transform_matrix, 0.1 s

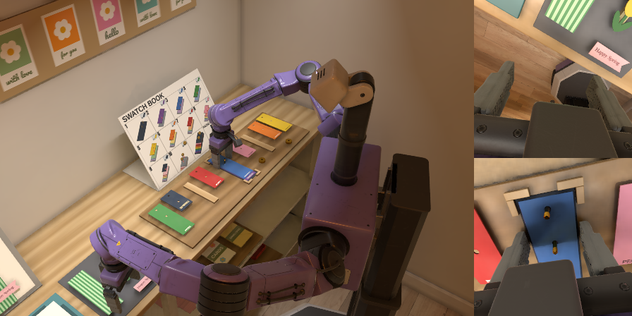R 498 -340 28, 0 0 -100, -34 -94 0, 66. L 544 339 123, 0 0 -100, 0 -100 0, 94. Camera 69 904 1150, 22 -73 -65, -96 -28 0
right matrix: 0.940 -0.340 -0.003 0.498 -0.340 -0.940 -0.001 -0.340 -0.002 0.002 -1.000 0.028; gripper: 0.066
left matrix: 1.000 0.001 0.000 0.544 0.001 -1.000 0.000 0.339 0.000 0.000 -1.000 0.123; gripper: 0.094

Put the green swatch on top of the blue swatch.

right matrix: 0.940 -0.340 -0.002 0.499 -0.340 -0.940 -0.001 -0.338 -0.001 0.001 -1.000 0.043
left matrix: 1.000 0.000 0.000 0.544 0.000 -1.000 0.000 0.339 0.000 0.000 -1.000 0.123
